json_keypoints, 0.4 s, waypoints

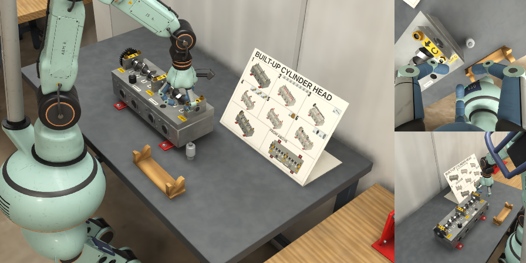R 328 -123 1019, 1 1 -100, -92 -38 -1, 46, tips 0 -31 132, 27 16 132, -27 15 132. Base. Camera -476 -1208 1988, 49 61 -62, 79 -62 1
{"arm": {"points": [326.7, -125.1, 1139.3, 358.0, -110.7, 1019.7, 297.1, -136.0, 1018.9], "thumb": [0.0, -30.9, 132.4], "index": [26.9, 15.8, 132.3], "middle": [-26.8, 15.1, 132.3]}, "base": [0.0, 0.0, 0.000]}

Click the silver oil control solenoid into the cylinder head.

{"arm": {"points": [326.8, -166.6, 1043.7, 358.9, -154.9, 924.0, 296.8, -177.9, 923.4], "thumb": [0.0, -31.4, 132.4], "index": [26.9, 15.9, 132.2], "middle": [-26.7, 15.0, 132.0]}}
